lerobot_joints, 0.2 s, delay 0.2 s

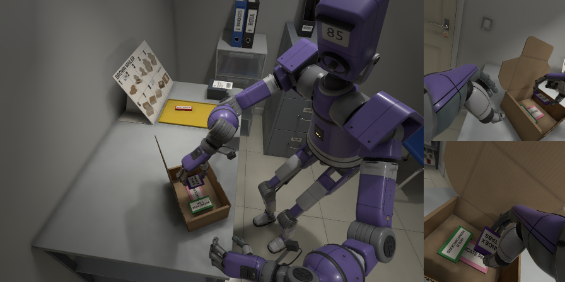R joints 80 17 -53 98 23 -94 53, 576 -23 105, 0 0 -100, 100 0 0, 55, tips 14 12 124, 24 83 125, 6 82 125, -11 43 56. L joints 56 42 -9 80 98 -66 0, 575 237 141, -6 -81 -59, -97 17 -14, 40, tips 15 -19 125, 22 -75 125, 4 -74 125, -13 -75 122. Torso joints 422. Base. Camera 740 446 805, -31 -63 -71, -92 39 4
{"right_j1.pos": 79.5, "right_j2.pos": 17.1, "right_j3.pos": -52.7, "right_j4.pos": 98.2, "right_j5.pos": 22.6, "right_j6.pos": -94.0, "right_j7.pos": 52.9, "right_grip.pos": 58, "right_thumb_x.pos": 14.5, "right_thumb_y.pos": 12.2, "right_thumb_z.pos": 124.1, "right_index_x.pos": 23.7, "right_index_y.pos": 82.7, "right_index_z.pos": 125.3, "right_middle_x.pos": 6.5, "right_middle_y.pos": 82.4, "right_middle_z.pos": 125.0, "right_ring_x.pos": -10.8, "right_ring_y.pos": 42.8, "right_ring_z.pos": 55.7, "left_j1.pos": 55.5, "left_j2.pos": 42.3, "left_j3.pos": -8.8, "left_j4.pos": 80.0, "left_j5.pos": 98.5, "left_j6.pos": -65.7, "left_j7.pos": 0.2, "left_grip.pos": 42, "left_thumb_x.pos": 15.0, "left_thumb_y.pos": -19.2, "left_thumb_z.pos": 124.6, "left_index_x.pos": 21.5, "left_index_y.pos": -74.5, "left_index_z.pos": 125.4, "left_middle_x.pos": 4.2, "left_middle_y.pos": -74.3, "left_middle_z.pos": 125.1, "left_ring_x.pos": -12.6, "left_ring_y.pos": -75.1, "left_ring_z.pos": 121.6, "t1.pos": 421.8, "forward.pos": 0.0, "left.pos": 0.0, "turn_left.pos": 0.0}

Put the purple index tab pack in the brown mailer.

{"right_j1.pos": 74.2, "right_j2.pos": 18.2, "right_j3.pos": -56.4, "right_j4.pos": 94.6, "right_j5.pos": 18.4, "right_j6.pos": -85.2, "right_j7.pos": 54.8, "right_grip.pos": 42, "right_thumb_x.pos": 14.5, "right_thumb_y.pos": 22.2, "right_thumb_z.pos": 123.2, "right_index_x.pos": 23.4, "right_index_y.pos": 79.2, "right_index_z.pos": 125.1, "right_middle_x.pos": 6.3, "right_middle_y.pos": 76.9, "right_middle_z.pos": 124.0, "right_ring_x.pos": -10.8, "right_ring_y.pos": 42.9, "right_ring_z.pos": 55.7, "left_j1.pos": 55.6, "left_j2.pos": 42.3, "left_j3.pos": -8.7, "left_j4.pos": 80.1, "left_j5.pos": 98.5, "left_j6.pos": -65.7, "left_j7.pos": 0.3, "left_grip.pos": 42, "left_thumb_x.pos": 15.1, "left_thumb_y.pos": -19.4, "left_thumb_z.pos": 124.6, "left_index_x.pos": 21.5, "left_index_y.pos": -74.7, "left_index_z.pos": 125.4, "left_middle_x.pos": 4.3, "left_middle_y.pos": -73.6, "left_middle_z.pos": 125.0, "left_ring_x.pos": -12.6, "left_ring_y.pos": -75.1, "left_ring_z.pos": 121.6, "t1.pos": 421.3, "forward.pos": -0.1, "left.pos": -0.1, "turn_left.pos": 0.0}
